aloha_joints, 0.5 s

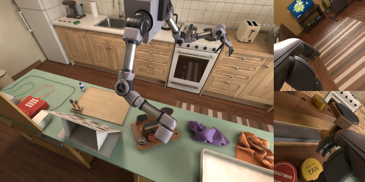R joints 2 42 77 79 -91 -104, 339 -466 70, -1 0 -100, -6 100 0, 65, tips 15 7 124, 24 86 126, 5 86 125, -11 40 65, -27 38 59. L joints 24 25 91 25 -78 0, 592 425 256, 0 0 -100, -100 0 0, 96, tips 15 12 123, 26 -105 124, 5 -106 125, -16 -106 122, -40 -102 103. Torso joints 757. Base. Camera 386 -895 892, -32 61 -72, 89 45 -1
[0.421, 0.431, 1.585, 0.431, -1.358, 0.007, 1.00, 0.015, 0.012, 0.123, 0.026, -0.105, 0.124, 0.005, -0.106, 0.125, -0.016, -0.106, 0.122, -0.040, -0.102, 0.103, 0.032, 0.737, 1.344, 1.376, -1.596, -1.821, 0.67, 0.015, 0.007, 0.124, 0.024, 0.086, 0.126, 0.005, 0.086, 0.125, -0.011, 0.040, 0.065, -0.027, 0.038, 0.059, 0.757, 0.000, 0.000, 0.000]

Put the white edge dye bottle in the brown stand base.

[0.421, 0.431, 1.585, 0.430, -1.358, 0.007, 1.00, 0.015, 0.012, 0.123, 0.026, -0.105, 0.124, 0.005, -0.106, 0.125, -0.016, -0.106, 0.122, -0.040, -0.102, 0.103, -0.048, 0.997, 1.611, 1.648, -1.573, -1.606, 0.68, 0.015, 0.007, 0.124, 0.024, 0.087, 0.126, 0.005, 0.085, 0.125, -0.011, 0.040, 0.066, -0.027, 0.038, 0.059, 0.757, 0.000, 0.000, 0.000]
